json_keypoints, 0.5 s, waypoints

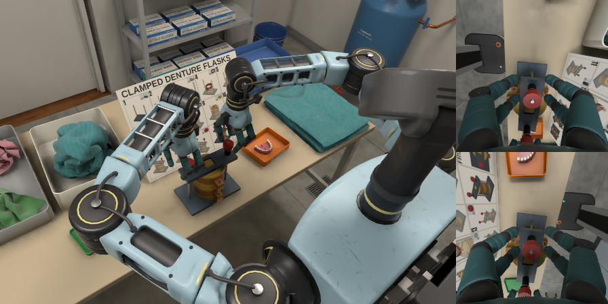R 488 -83 182, 0 0 -100, -100 -9 0, 39, tips 19 -27 131, 19 28 131, -19 28 131, -19 -28 131. L 492 86 181, 1 0 -100, 100 5 1, 39, tips 19 28 131, 19 -28 131, -19 -28 131, -19 29 131. Base. Camera -21 401 900, 50 -46 -74, -62 -78 7
{"right": {"points": [488.2, -83.3, 302.5, 517.1, -80.3, 182.4, 458.3, -85.5, 182.6], "thumb": [18.6, -27.4, 130.7], "index": [18.6, 27.8, 130.7], "middle": [-18.6, 28.1, 131.3], "ring": [-18.6, -28.3, 131.4]}, "left": {"points": [491.2, 86.2, 300.9, 521.5, 87.2, 181.1, 462.4, 84.3, 180.8], "thumb": [18.9, 27.6, 130.8], "index": [18.6, -27.7, 130.8], "middle": [-18.6, -28.1, 131.0], "ring": [-18.6, 28.6, 131.1]}, "base": [0.0, 0.0, 0.000]}

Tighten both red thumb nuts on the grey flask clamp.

{"right": {"points": [504.2, -68.7, 302.3, 508.6, -38.8, 182.5, 500.2, -97.6, 182.2], "thumb": [18.6, -27.6, 130.8], "index": [18.6, 28.1, 130.7], "middle": [-18.6, 28.2, 131.2], "ring": [-18.6, -28.5, 130.8]}, "left": {"points": [474.5, 71.3, 302.1, 480.2, 100.5, 182.1, 469.4, 42.3, 182.1], "thumb": [18.9, 27.8, 130.8], "index": [18.6, -27.6, 130.8], "middle": [-18.6, -28.5, 131.1], "ring": [-18.6, 29.3, 131.2]}, "base": [0.0, 0.1, 0.000]}
